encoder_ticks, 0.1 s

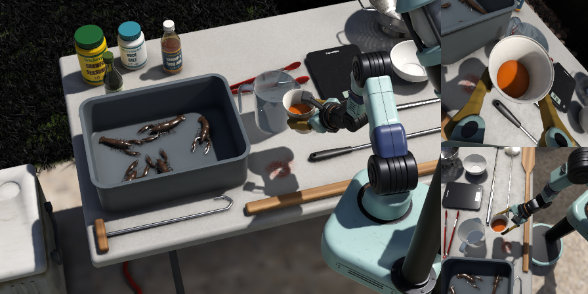R joints 50 54 123 -29 -49 -12, 369 -246 162, 72 -30 -63, -23 -96 18, 69. Torso joints 781. Camera -122 927 1617, 34 -52 -78, -86 -51 -3
2622,2664,3453,1719,1493,1908,69,781

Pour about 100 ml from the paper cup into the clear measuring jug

2615,2611,3451,1841,1533,1822,67,781
